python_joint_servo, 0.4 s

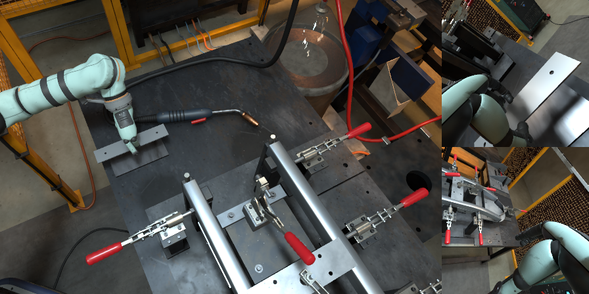R joints 163 36 -88 72 -105 117 -149, 401 62 529, 0 0 -100, 100 0 0, 81, tips 13 -10 103, 18 89 104, 3 89 105. L joints -16 55 48 85 132 -111 -40, 283 605 33, 5 2 -100, -69 72 -2, 20, tips 13 -16 91, 14 -61 91, 6 -37 53. Torso joints 180. Camera 598 265 790, -11 47 -88, 95 30 4
right.servo_j([2.840, 0.627, -1.542, 1.254, -1.833, 2.049, -2.608])
right.gripper.move(0.081)
right.move_thumb(0.013, -0.010, 0.103)
right.move_index(0.018, 0.089, 0.104)
right.move_middle(0.003, 0.089, 0.105)
left.servo_j([-0.272, 0.960, 0.839, 1.490, 2.300, -1.944, -0.704])
left.gripper.move(0.020)
left.move_thumb(0.013, -0.016, 0.091)
left.move_index(0.014, -0.061, 0.091)
left.move_middle(0.006, -0.037, 0.053)
torso.move(0.180)

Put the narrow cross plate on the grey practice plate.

right.servo_j([2.840, 0.628, -1.542, 1.256, -1.833, 2.049, -2.607])
left.servo_j([-0.231, 0.904, 0.798, 1.455, 2.222, -1.918, -0.772])
left.gripper.move(0.005)
left.move_thumb(0.014, -0.028, 0.087)
left.move_index(0.016, -0.049, 0.087)
